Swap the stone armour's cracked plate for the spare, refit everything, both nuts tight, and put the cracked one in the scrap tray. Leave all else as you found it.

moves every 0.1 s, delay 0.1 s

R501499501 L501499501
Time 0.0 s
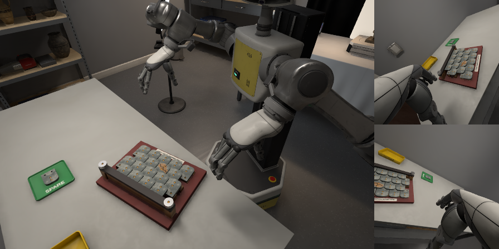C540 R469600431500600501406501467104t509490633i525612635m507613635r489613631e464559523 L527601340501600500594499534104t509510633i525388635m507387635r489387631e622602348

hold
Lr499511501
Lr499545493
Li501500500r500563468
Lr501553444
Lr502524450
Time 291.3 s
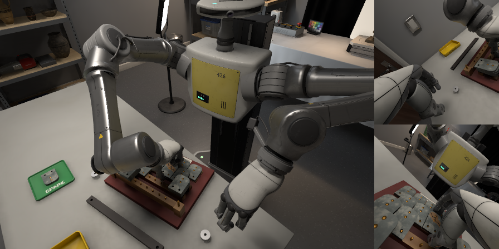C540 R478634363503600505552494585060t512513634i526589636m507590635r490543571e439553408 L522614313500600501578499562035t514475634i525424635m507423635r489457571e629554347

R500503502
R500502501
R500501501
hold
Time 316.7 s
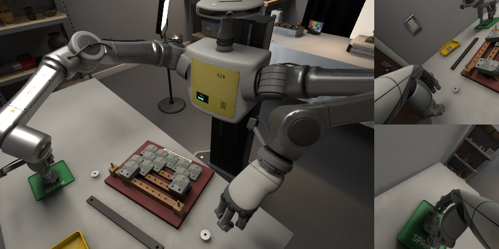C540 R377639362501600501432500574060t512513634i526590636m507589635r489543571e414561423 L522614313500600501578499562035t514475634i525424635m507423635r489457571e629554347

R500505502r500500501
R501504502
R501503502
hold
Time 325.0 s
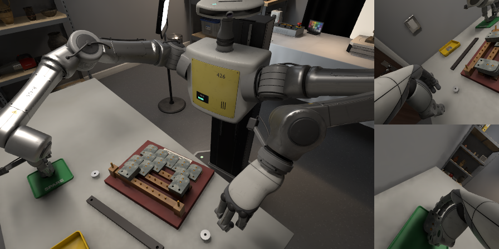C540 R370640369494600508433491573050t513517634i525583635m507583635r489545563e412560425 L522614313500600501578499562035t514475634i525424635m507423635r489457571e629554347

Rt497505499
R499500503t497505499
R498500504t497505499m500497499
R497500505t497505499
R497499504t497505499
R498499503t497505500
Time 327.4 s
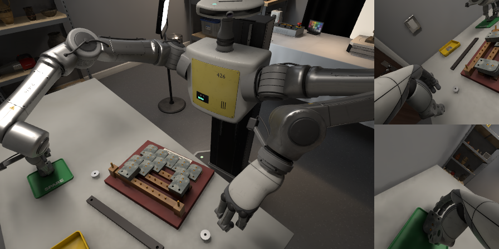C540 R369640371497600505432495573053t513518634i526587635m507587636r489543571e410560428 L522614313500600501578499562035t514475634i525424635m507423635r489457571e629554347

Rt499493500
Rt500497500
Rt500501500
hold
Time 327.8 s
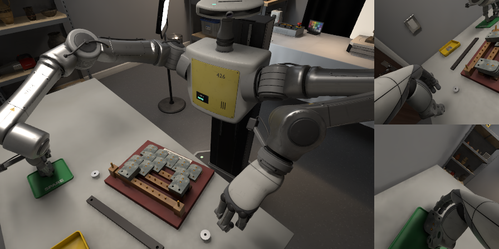C540 R369640370497600505432494573061t512511634i526588635m507589636r489543571e410560428 L522614313500600501578499562035t514475634i525424635m507423635r489457571e629554347

hold
Rt500501500
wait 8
R501489502500504500500
R503481503499509500500
R505482503499514500500
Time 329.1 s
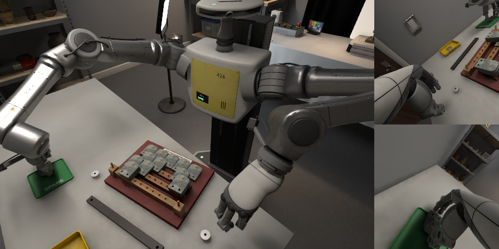C540 R369638371497600505435494576060t512512634i526588635m507589636r489543571e411559428 L522614313500600501578499562035t514475634i525424635m507423635r489457571e629554347

R506490504499518499500
R506495504500519499500
R505497504500519499500
R506497504499520500500
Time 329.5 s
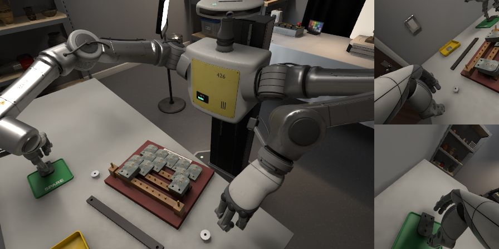C540 R372634372499600505456495590060t512512634i526588635m507589636r489543571e411562425 L522614313500600501578499562035t514475634i525424635m507423635r489457571e629554347

R506497505499520500500
R506498506499519499500
R506498506499519499500
R506498505499520500500
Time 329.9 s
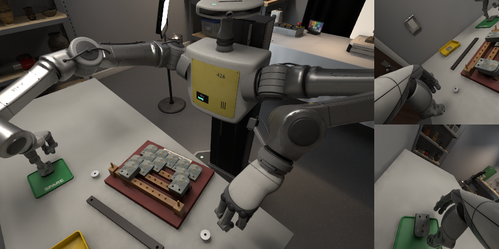C540 R374633373500600503483497598060t512512634i526588635m507589636r489543571e411567424 L522614313500600501578499562035t514475634i525424635m507423635r489457571e629554347

R506499505500520500500e503512492
R506499504500519500500e505508491
R506498504499519500500e506504492
R505498504499519500500e505504494
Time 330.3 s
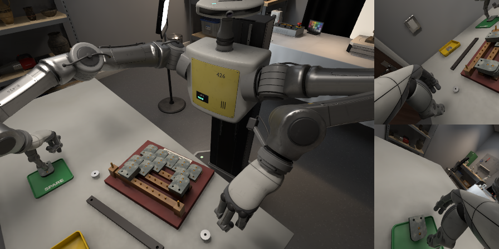C540 R376632375501600503511497599060t512512634i526588635m507589636r489543571e412568422 L522614313500600501578499562035t514475634i525424635m507423635r489457571e629554347

R505498504499519500500i500501500e504504495
R504498505498519500500e499504499
R504500506498519500500e495505504
R504499506498520500500e492506505
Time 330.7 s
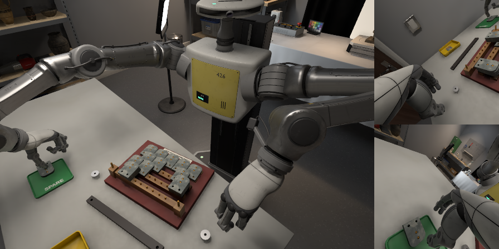C540 R379632376500600501538499593061t512512634i526589635m507589636r489543571e412568422 L522614313500600501578499562035t514475634i525424635m507423635r489457571e629555347

R503499505499520500500m500501500e493508504
R503500503499520499500e493511503
R502499502499519499500
R501499502500519499500
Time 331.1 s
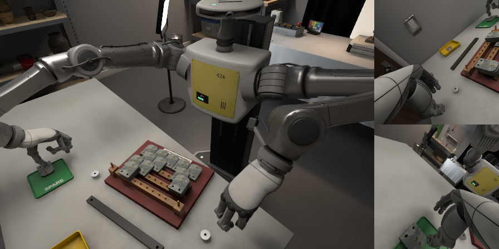C540 R380632376500600499563500578061t512512634i526589635m507590636r489543571e409569425 L522614313500600501578499562035t514475634i525424635m507423635r489457571e629554347

R500499501500519500500t500499500i500501500
R499499501500520500500
R499500502499520500500e488513509
R499500502499519500500e487514512
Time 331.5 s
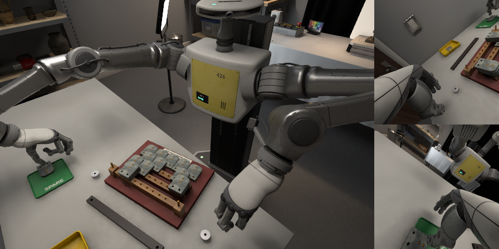C540 R380631376500600500582500557062t512512634i526590635m507590636r489543571e405572428 L522614313500600501578499562035t514475634i525424635m507423635r489457571e629554347

R499500502499519500500m500501500e487513512
R498500501499519499500e489513511
R497500501499520500500e489510511
R496499500500520500500e492506510
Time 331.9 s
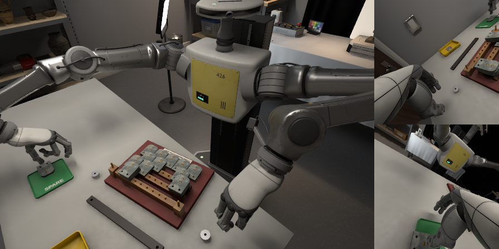C540 R379632376500600499594500533062t512512634i526590635m507590636r489543571e400575434 L522614313500600501578499562035t514475634i525424635m507423635r489457571e629554347

R496499500500520500500e493503510
R496500499499519500500
R496501499499519500500
R495500499499519500500
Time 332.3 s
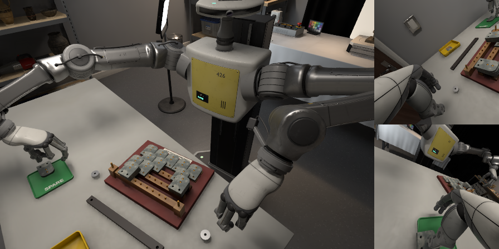C540 R377632375499600500600501505063t512512634i526590635m507590636r489543571e397574440 L522614313500600501578499562035t514475634i525424635m507423635r489457571e629554347

R495500499499519500500
R495500499499520500500
R495500498499520500500
R494500498499519500500
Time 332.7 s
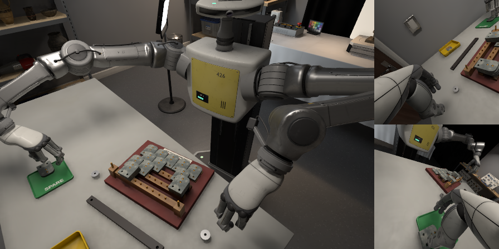C540 R375632374499600500597501476063t512512634i526590635m507590636r489543571e394573447 L522614313500600501578499562035t514475634i525424635m507423635r489457571e629554347

R494500498499519500500
R495500498499520500500
R495500499499520500500
R495501499499519500500
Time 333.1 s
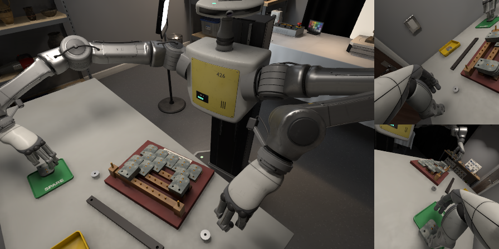C540 R373633372499600500587501450063t512512634i526590635m507590636r489543571e392570454 L522614313500600501578499562035t514475634i525424635m507423635r489457571e629554347

R495503499499519500500e498494513
R495507499499518500500
R495510500499515500500
R497507500499509500500
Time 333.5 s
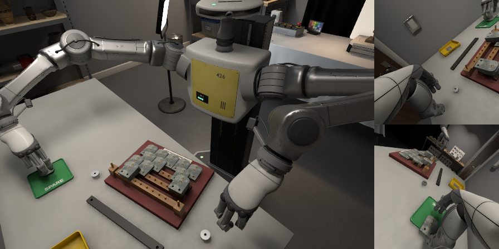C540 R371635371499600500571501429063t512512634i526590635m507591636r489543571e391568459 L522614314500600501578499562035t514475634i525424635m507423635r489457571e629555347

hold
hold
hold
hold
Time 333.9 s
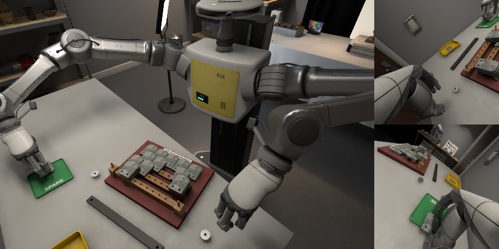C540 R370637371499600499567500426063t512512634i526590635m507591636r489543571e390569460 L522614314500600501578499562035t514475634i525424635m507423635r489457571e629555347

hold
R501499501
hold
R501499500
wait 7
R501502502
R501505503
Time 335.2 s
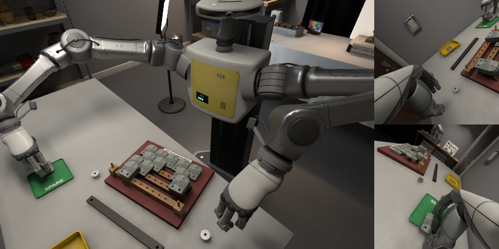C540 R370637371499600499567500426063t512512634i526590635m507590636r489543571e390569460 L522614314500600501578499562035t514475634i525424635m507423635r489457571e629555347

R502506503501499501500
R502506502
R501505501
R500504501
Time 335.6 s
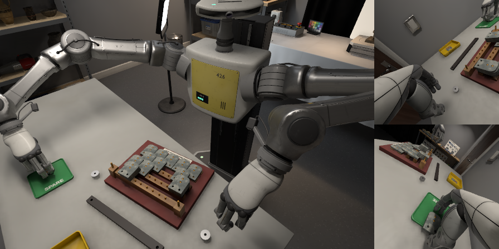C540 R371640371499600500568501426063t512512634i526590635m507590636r489543571e390569460 L522614314500600501578499562035t514475634i525424635m507423635r489457571e629555347

R500504501
R501504501
hold
R500501501
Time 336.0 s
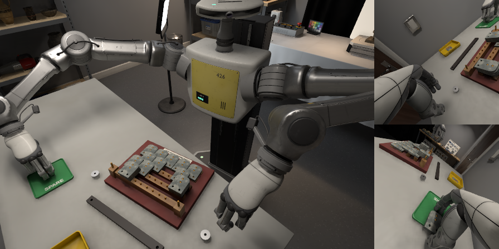C540 R371641371499600500567501426062t512512634i526590635m507590635r489543571e390570460 L522614314500600501578499562035t514475634i525424635m507423635r489457571e629555347

hold
R500501501500500500500
Rt500502500i500498500m500498500
Rt501505500i500495500m500495500
Rt501505500
Rt501505500i500495500m500495500
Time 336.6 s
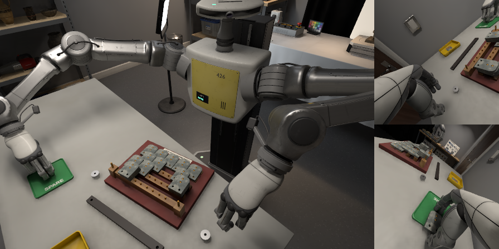C540 R371641371499600500567500426057t513514634i526588635m507588635r489543571e390571460 L522614314500600501578499562035t514475634i525424635m507423635r489457571e629555347

Rt501504500i500495500m500495500
Rt500502500i500499500m500499500
Rt500506500i500498500m500498500r500501498
Rt500507500r500500497
Rt500508500i499496500m500496500r500500497
Rt500507499m500495499r500500497
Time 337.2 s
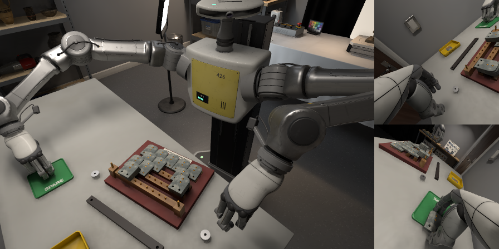C540 R371641371499600500567500426053t513517634i526586636m507586635r489543569e390571460 L522614314500600501578499562035t514475634i525424635m507423635r489457571e629555347

Rt500507499r500500497
Rt500507499r500500497
Rt500507499r500501497
hold
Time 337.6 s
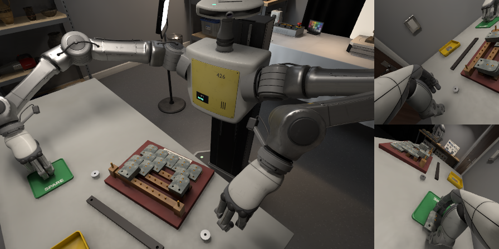C540 R371641371499600500567500426052t513517634i525586636m507585635r489543565e390571460 L522614314500600501578499562035t514475634i525424635m507423635r489457571e629555347

hold
Rt500507499r500501498
hold
Rt500507499
Rt500507499
R500500501t500507499
R501499501t500507500
R501498501t500507500
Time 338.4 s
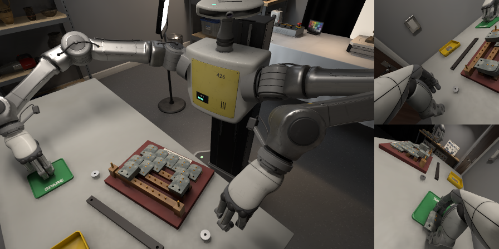C540 R371641371499600500567500426052t513517634i525586636m507585635r489545562e390571460 L522614314500600501578499562035t514475634i525424635m507423635r489457571e629555347

R501497501t500507500
R500495501t500508499
R500494501t500508499
R500494501t500508499
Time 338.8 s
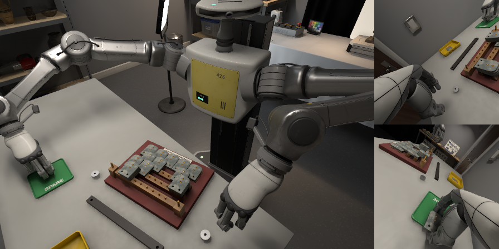C540 R371640371499600500567501426052t513517634i525585636m507585635r489545562e390570460 L522614314501600501578499562035t514475634i525424635m507423635r489457571e629555347

R500495502t500508499i500496499
R500496502t500508499
Rt500508499
Rt500508499
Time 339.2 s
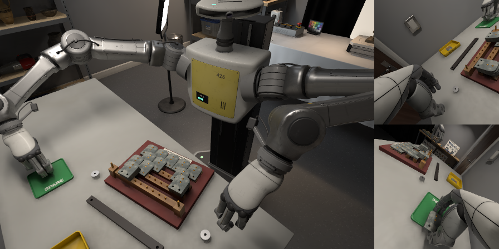C540 R370639371499600500567501426052t513517634i526585635m507585635r489545562e390569460 L522614314500600501578499562035t514475634i525424635m507423635r489457571e629555347

Rt500508499i500497500
Rt500508499
R501499501t500508499
Rt499508499
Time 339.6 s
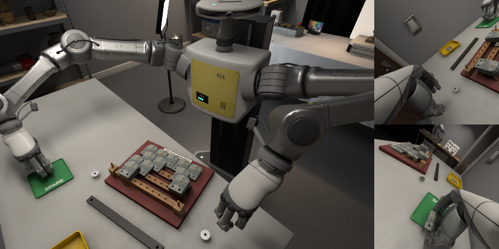C540 R371639371499600500567501426052t513517634i526585635m507585635r489545562e390569460 L522614314500600501578499562035t514475634i525424635m507423635r489457571e629555347

Rt499508499
Rt499508499
R501498501t499508499
R504491502500498500500t499508499
R508482503500496500500t499508499
R516481505500492500500t499508499
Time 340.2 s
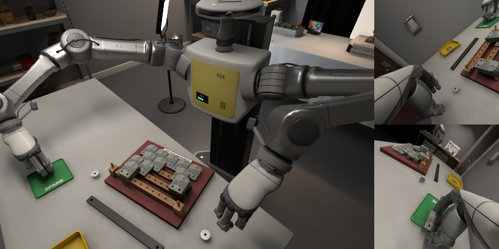C540 R372636372499600500569501428052t513517634i526585635m507585635r489545562e391567461 L522614313501600501578499562035t514475634i525424635m507423635r489457571e629555347

R524486507500487500500t499508499
R529492508500484500500t499508499
R530495508500483500500t499508499
R530496509500483500500t499508499
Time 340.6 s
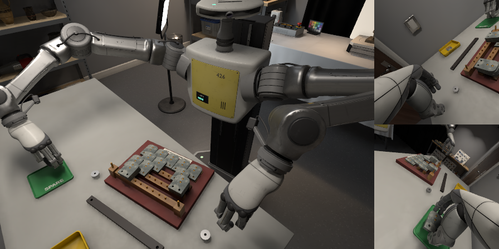C540 R383632374498600500583501444052t513517634i526585635m507585635r489545562e391563462 L522614314500600501578499562035t514475634i525424635m507423635r489457571e629555347

R530495510500484500500t499508499
R530495510501484500500t499508499
R530496510501484500500t499508499e504492494
R530496509501483500500t499508499
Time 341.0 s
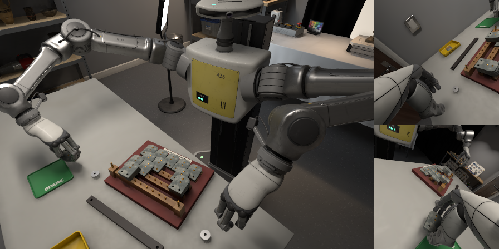C540 R395630378497600499593502464052t513517634i526585635m507585635r489545562e392560463 L522614314501600501578499562035t514475634i525424635m507423635r489457571e629555347

R529495508500483500500t499508499
R529495508500483500500t499508499
R528495509501484500500t499508499
R529495509501484499500t499508499
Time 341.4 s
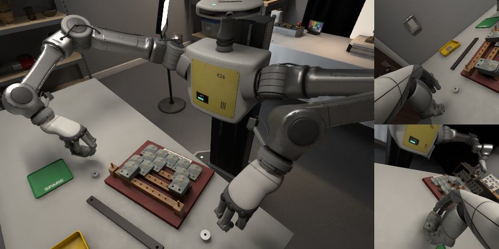C540 R406629382497600499599503488052t513517634i526585635m507585635r489545562e394557462 L522614313501600501578499562035t514475634i525424635m507423635r489457571e629554347

R529496509500484499500t499508499
R529497508500484500500t499508499
R529497507500483500500t499508499
R530496505500483500500t499508499
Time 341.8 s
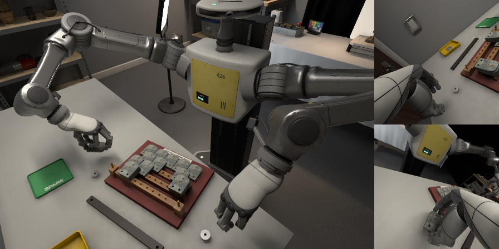C540 R418627385497600498599503511052t513517634i526585635m507585635r489545562e395555459 L522614314501600501578499562035t514475634i525424635m507423635r489457571e629554347

R530496503501484500500t499508499
R531496500501484500500t499508499e509494479
R531496496500484500500t499508499e511494476
R532496494500484500500t499508499
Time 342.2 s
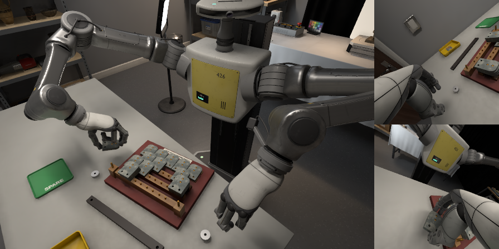C540 R430626384497600498594504534052t513517634i526585635m507585635r489545562e399552452 L522614313501600501578499562035t514475634i525424635m507423635r489457571e629554347

R533497493500484500500t499508499
R533497493500484500500t499508499
R533497492500484500500t499508499
R533498493500484500500t499508499
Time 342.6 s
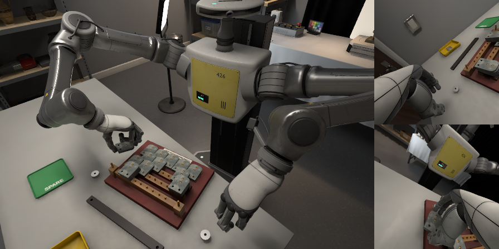C540 R444625381497600497583504555052t513517634i526585635m507585635r489545562e405551441 L522614313501600501578499562035t514475634i525424635m507423635r489457571e629554347

R534498492499483500500t499508499
R535498490500484500500t499508499
R536498486500485499500t499508499e526500466
R537499482500487499500t499508499
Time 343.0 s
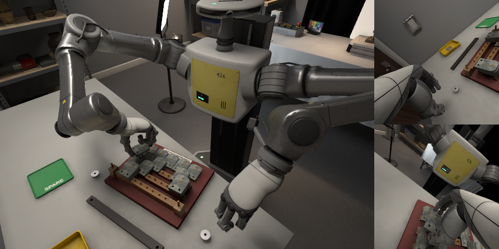C540 R458625376498600497568504573052t513517634i526585635m507585635r489545562e414551429 L522614313501600501578499562035t514475634i525424635m507423635r489457571e629554347

R537500480499489500500t499508499
R536501478499491500500t499508499
R533503478499492500500t499508499
R526509482500493500500t499508499
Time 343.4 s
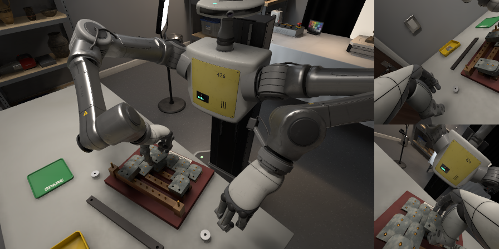C540 R473625366499600497557504582052t513517634i526585635m507585635r489545562e426553416 L522614313501600501578499562035t514475634i525424635m507423635r489457571e629554347

R518515489499495500500t499508499
R510513495t499508499
Rt499508499
Rt499508499
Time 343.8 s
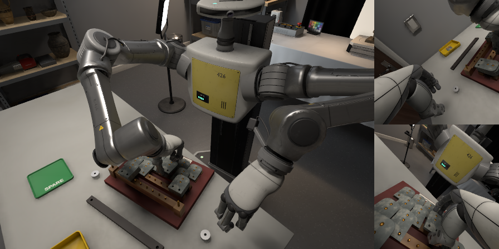C540 R478630363499600496554504584052t513517634i526585635m507585635r489545562e431556411 L522614313500600501578499562035t514475634i525424635m507423635r489457571e629554347

Rt499508499
Rt499508499
Rt499508499
Rt499508499
Rt499508499
Rt499508499
Rt499508499
R500500501503499499500t499508499
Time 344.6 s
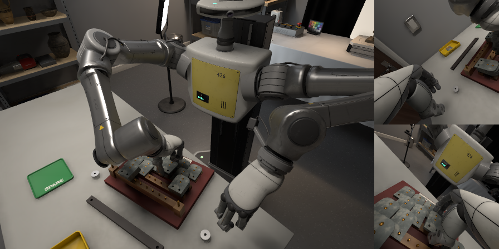C540 R478630363499600496554504584052t513517634i526585635m507585635r489545562e430556411 L522614313500600501578499562035t514475634i525424635m507423635r489457571e629554347

R499501501506499498500t499508499
R499502501508499496500t499508499
R498502501508499495500t499508499
R499503501506499497500t499508499
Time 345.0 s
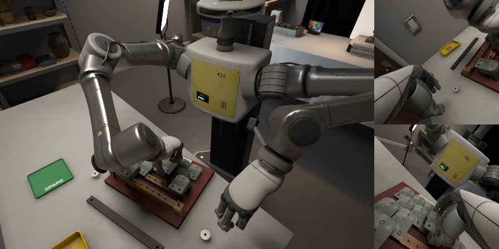C540 R478631363503600504552495585052t513517634i526585635m507585635r489545562e432561408 L522614313500600501578499562035t514475634i525424635m507423635r489457571e629554347

R500503502503500499500t499508499
R501502502t499508499
R500502502t499508499
Rt499508499
